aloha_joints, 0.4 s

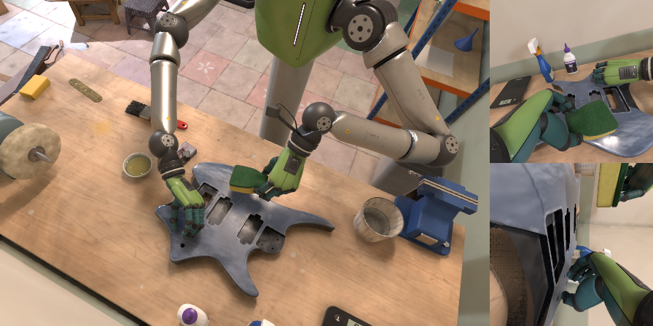R joints 75 -6 -99 44 -34 19 52, 680 235 58, 70 39 -60, -41 91 12, 28, tips 14 25 124, 21 68 125, 4 68 125, -12 69 122, -28 71 109. L joints 14 65 -17 135 37 -80 89, 465 296 123, 21 -32 -92, -83 -56 1, 33, tips 15 -16 125, 24 -65 126, 6 -64 127, -10 -41 65, -22 -39 59. Camera 750 473 788, -38 -33 -86, -73 68 7
[0.244, 1.134, -0.301, 2.348, 0.644, -1.403, 1.550, 0.34, 0.015, -0.016, 0.125, 0.024, -0.065, 0.126, 0.006, -0.064, 0.127, -0.010, -0.041, 0.065, -0.022, -0.039, 0.059, 1.304, -0.102, -1.724, 0.764, -0.594, 0.332, 0.903, 0.29, 0.014, 0.025, 0.124, 0.021, 0.068, 0.125, 0.004, 0.068, 0.125, -0.012, 0.069, 0.122, -0.028, 0.071, 0.109]

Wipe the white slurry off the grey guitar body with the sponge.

[0.262, 1.201, -0.282, 2.363, 0.713, -1.469, 1.513, 0.18, 0.015, -0.026, 0.124, 0.024, -0.061, 0.125, 0.006, -0.059, 0.125, -0.010, -0.041, 0.065, -0.021, -0.039, 0.058, 1.342, -0.086, -1.748, 0.806, -0.587, 0.322, 0.949, 0.27, 0.021, 0.027, 0.124, 0.021, 0.068, 0.126, 0.004, 0.068, 0.126, -0.012, 0.069, 0.122, -0.028, 0.071, 0.109]
